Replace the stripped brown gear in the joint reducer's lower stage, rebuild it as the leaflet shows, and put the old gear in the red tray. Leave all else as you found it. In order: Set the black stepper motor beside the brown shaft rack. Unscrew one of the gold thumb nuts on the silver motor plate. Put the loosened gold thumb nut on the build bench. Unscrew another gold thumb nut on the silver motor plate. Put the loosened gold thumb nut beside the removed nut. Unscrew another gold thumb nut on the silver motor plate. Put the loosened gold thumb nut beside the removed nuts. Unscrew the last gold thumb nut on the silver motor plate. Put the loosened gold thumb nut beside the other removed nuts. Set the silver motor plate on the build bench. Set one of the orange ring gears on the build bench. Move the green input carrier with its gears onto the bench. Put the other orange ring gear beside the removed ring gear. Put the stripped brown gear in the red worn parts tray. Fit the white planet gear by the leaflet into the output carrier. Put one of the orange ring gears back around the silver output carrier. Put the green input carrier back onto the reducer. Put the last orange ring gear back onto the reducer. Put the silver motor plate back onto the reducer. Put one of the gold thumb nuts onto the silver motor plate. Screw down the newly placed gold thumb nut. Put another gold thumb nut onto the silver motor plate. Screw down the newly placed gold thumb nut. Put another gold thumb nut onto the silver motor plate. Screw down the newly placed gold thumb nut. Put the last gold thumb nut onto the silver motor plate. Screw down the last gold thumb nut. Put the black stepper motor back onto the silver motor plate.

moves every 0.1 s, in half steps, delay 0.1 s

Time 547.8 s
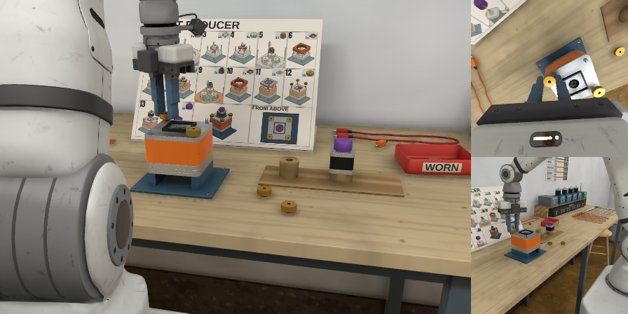C520 R466557452500600501572501431024e462453370

R498502500500610500500
R498502500500610500500
R498500502500610500500
R498500502500610500500
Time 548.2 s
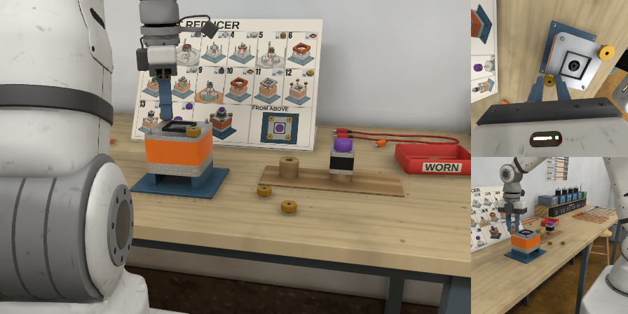C520 R466557451501600501503501400024e462453371

R498502502500610500500
R498502502500610500500
R500502504502610500500
R500502504502610500500
